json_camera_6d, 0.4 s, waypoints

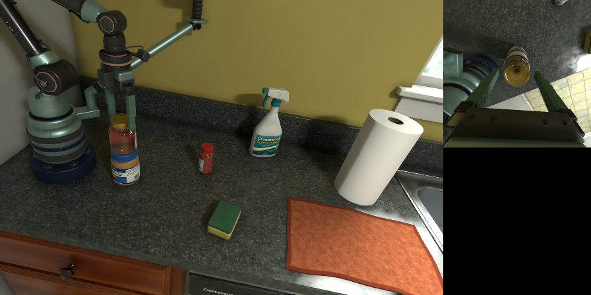R -265 -78 692, -14 81 57, 75 46 -47, 80. Camera 583, 13 -81 -57
{"arm": {"position": [-0.265, -0.078, 0.692], "rotation": [0.643, -0.367, 0.672, 0.753, 0.461, -0.469], "gripper": 0.080}}

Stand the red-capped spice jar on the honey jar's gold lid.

{"arm": {"position": [-0.232, -0.108, 0.682], "rotation": [0.643, -0.368, 0.672, 0.753, 0.461, -0.469], "gripper": 0.080}}
